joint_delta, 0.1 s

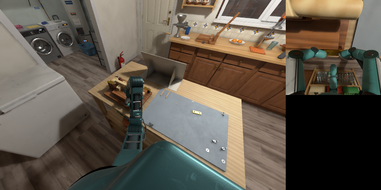R joints 57 38 105 21 -107 163, 375 -377 96, 0 4 -100, -89 45 2, 41, tips 0 -29 136, 25 14 137, -25 14 136. Torso joints 614. Base. Head -56 48. Camera 74 -66 647, 37 -55 -74, -83 -56 0

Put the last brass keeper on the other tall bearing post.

R499531509501485508501t500499500i499500500m501500500 B500500500
